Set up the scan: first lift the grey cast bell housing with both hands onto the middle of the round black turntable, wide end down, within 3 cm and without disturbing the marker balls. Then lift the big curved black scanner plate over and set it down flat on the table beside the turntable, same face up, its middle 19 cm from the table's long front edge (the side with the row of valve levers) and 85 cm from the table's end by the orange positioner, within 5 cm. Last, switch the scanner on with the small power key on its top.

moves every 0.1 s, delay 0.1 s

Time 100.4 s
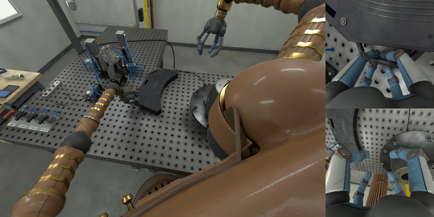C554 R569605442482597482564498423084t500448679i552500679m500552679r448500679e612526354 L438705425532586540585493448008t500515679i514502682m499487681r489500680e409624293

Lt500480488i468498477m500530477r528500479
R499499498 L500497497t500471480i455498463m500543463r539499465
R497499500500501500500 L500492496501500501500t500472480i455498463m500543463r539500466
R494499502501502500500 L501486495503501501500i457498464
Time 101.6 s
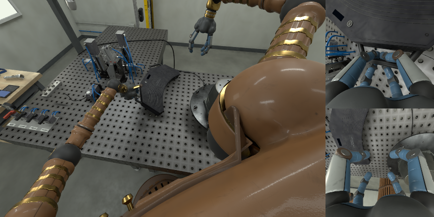C554 R556608453483598488553498415084t500448679i552500679m500552679r448500679e604527361 L446681420523581555583513446002t500511677i509501679m500489679r493500677e398632282

R478503513503506498500 L517463482508504504500e493504493
R479502514502507499500 L519465479508504505500e495503494
R480503514502506499500 L520467477508504505500e496504493
R481505515503506498500 L522469475507505505500e497504494
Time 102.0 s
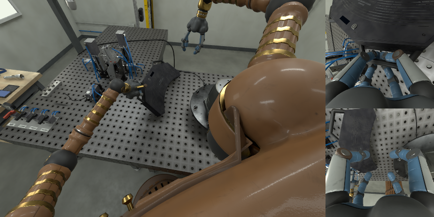C554 R547610461484598491544499410084t500448679i552500679m500552679r448500679e596529367 L454666413520575563579526444001t500511677i509501679m500490679r493500677e394634277

R480507515503506498500 L523472474507505505500e498504495
R479507514503506498500 L525474473507505505500e500504496
R479507513502506498500 L525476473506505505500e501503497
R481507512502506499500 L523478474505506505500e501502499
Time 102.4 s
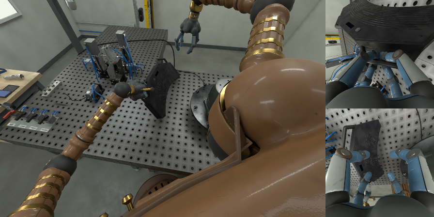C554 R538614468487599496535501406084t500448679i552500679m500552679r448500679e587531373 L465655403518570569573538443002t500511677i509501679m500490679r493500677e394637273

R483507512503505499500 L522482475504506504500e501501500
R485507511503504499500 L521485477504505504500e501500501
R486505508502504499500 L518488480503504504500e502499502
R487504506501504499500 L515491483502503503500e502499502
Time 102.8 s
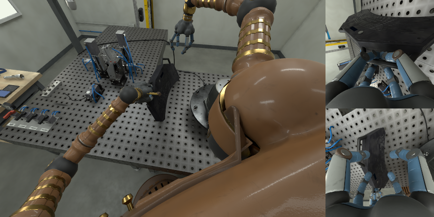C554 R530618475488599499528502404084t500448679i552500679m500552679r448500679e578535377 L475649394518566573566547441001t500511677i509501679m500490679r493500677e394639272

R490503505501503499500 L511493487502503502500e501499502
R492503503502502499500 L508494489501503502500e501499502
R494502503 L507495490501502501500e501499502
R494500502501501500500 L507495490501502501500e500499502
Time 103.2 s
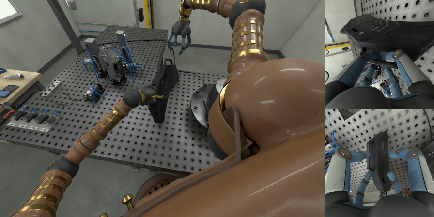C554 R527620478489599501524503403084t500448679i552500679m500552679r448500679e573537380 L480647390518565574562551440001t500511677i509501679m500490679r493500677e395640272

Le500498502
R500498498
hold
hold
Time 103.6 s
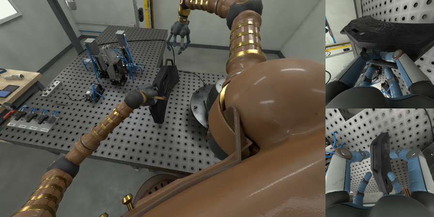C554 R525620479489599501523503403084t500448679i552500679m500552679r448500679e571538380 L481647389519565574561552440001t500511677i509501679m501490679r493500677e396640272

hold
R495503498500500499500
R490508499
R486514500500499498500
R484517500500498497500
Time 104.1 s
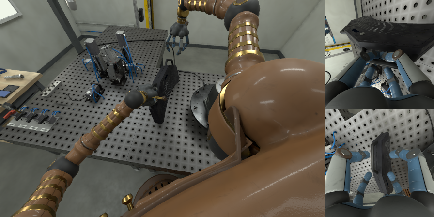C554 R523623480490599501523503403084t500448679i552500679m500552679r448500679e569539381 L481647389519565574561552440001t500511677i509501679m501490679r493500677e395640272

R483520500500498498500
R483521501500498498500
R486523500500498498500
R490523499
